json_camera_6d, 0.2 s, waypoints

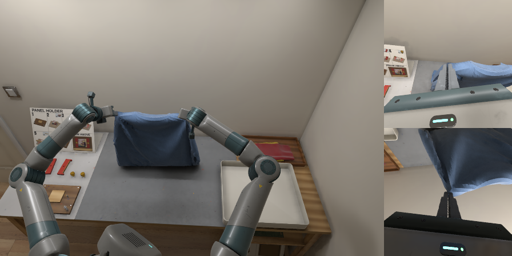R -19 -60 1291, -16 -6 99, -94 -28 -17, 4. L -403 -74 1299, 19 -6 98, 96 -22 -20, 4. Base. Camera 1349, 2 -71 -70
{"right": {"position": [-0.019, -0.060, 1.291], "rotation": [-0.288, 0.958, 0.016, -0.945, -0.281, -0.167], "gripper": 0.004}, "left": {"position": [-0.403, -0.074, 1.299], "rotation": [-0.224, -0.975, -0.012, 0.956, -0.217, -0.196], "gripper": 0.004}, "base": [0.000, 0.000, 0.000]}

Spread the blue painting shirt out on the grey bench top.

{"right": {"position": [-0.019, -0.059, 1.282], "rotation": [-0.287, 0.958, 0.020, -0.945, -0.280, -0.168], "gripper": 0.004}, "left": {"position": [-0.404, -0.073, 1.291], "rotation": [-0.223, -0.975, -0.017, 0.956, -0.216, -0.198], "gripper": 0.003}, "base": [0.000, 0.000, 0.000]}
